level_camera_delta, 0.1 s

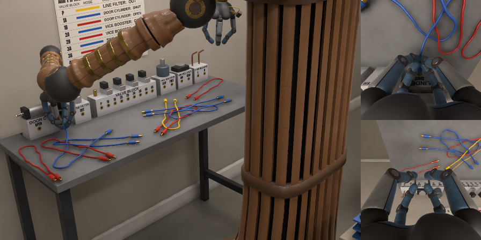R 150 491 2032, -8 99 8, -100 -8 4, 33, tips 0 -26 178, 26 0 179, 0 26 179, -26 0 179. L -507 717 1659, 1 100 -1, -5 -1 -100, 0, tips 0 9 180, 14 -2 181, 4 -11 174, -11 0 175. Base. Camera 766, -2 40 92, 100 4 0

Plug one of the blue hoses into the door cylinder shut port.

R500500500500500500501t500500500i500500500m500500500r500500500 L499500502500500500500t500474482i462502473m496522484r523500484 B500500500
